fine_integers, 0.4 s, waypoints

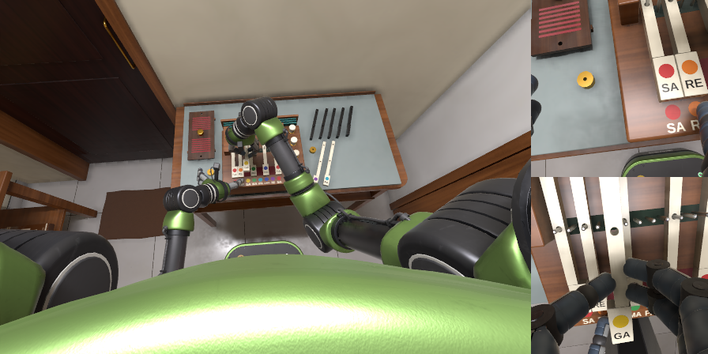R 477 35 174, 2 -8 -100, 0 -100 8, 6, tips 0 -12 144, 12 11 146, -12 11 145. L 402 132 139, 64 0 -77, -19 -97 -16, 126, tips 0 76 146, 12 -74 146, -12 -74 146. Base. Camera 89 -3 918, 36 -3 -93, -8 -100 0
47726,3495,17417,30569,17,312,579,0,-1159,14401,1152,1129,14597,-1152,1132,14542,40248,13228,13946,-28500,3674,-10330,12610,0,7554,14568,1152,-7390,14646,-1152,-7415,14632,0,0,0

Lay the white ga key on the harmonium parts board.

47525,2042,17493,30559,-242,280,0,0,1041,13301,1152,-871,13697,-1152,-668,13742,40236,13238,13925,-28495,3668,-10320,12591,0,7547,14573,1152,-7422,14634,-1151,-7446,14621,-16,18,4
